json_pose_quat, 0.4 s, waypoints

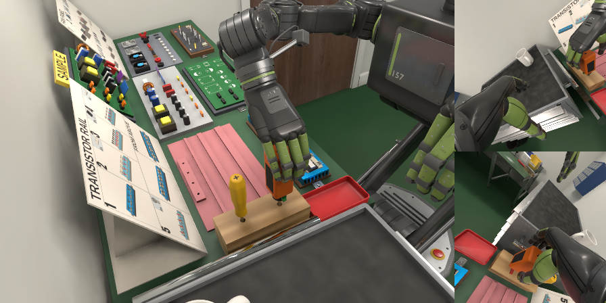R 546 73 1005, 0 0 -100, 6 100 0, 69, tips 15 6 124, 21 90 125, 4 90 125, -13 90 122, -27 92 108. L 458 289 1124, 0 0 -100, -100 0 0, 96, tips 15 12 123, 21 -106 124, 4 -106 125, -13 -107 122, -28 -104 102. Base. Camera 814 425 1431, -30 -67 -68, -87 49 -10
{"right": {"position": [0.546, 0.073, 1.005], "rotation": [0.000, 0.031, 1.000, -0.001], "gripper": 0.069, "thumb": [0.015, 0.006, 0.124], "index": [0.021, 0.090, 0.125], "middle": [0.004, 0.090, 0.125], "ring": [-0.013, 0.090, 0.122], "little": [-0.027, 0.092, 0.108]}, "left": {"position": [0.458, 0.289, 1.124], "rotation": [0.002, 0.707, -0.707, 0.000], "gripper": 0.096, "thumb": [0.015, 0.012, 0.123], "index": [0.021, -0.106, 0.124], "middle": [0.004, -0.106, 0.125], "ring": [-0.013, -0.107, 0.122], "little": [-0.028, -0.104, 0.102]}, "base": [0.000, 0.000, 0.000]}

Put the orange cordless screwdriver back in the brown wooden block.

{"right": {"position": [0.545, 0.074, 0.984], "gripper": 0.070, "thumb": [0.015, 0.005, 0.124], "middle": [0.004, 0.089, 0.125], "ring": [-0.013, 0.091, 0.122], "little": [-0.027, 0.092, 0.109]}, "left": {"rotation": [0.001, 0.708, -0.707, 0.000]}, "base": [0.000, 0.001, -0.001]}
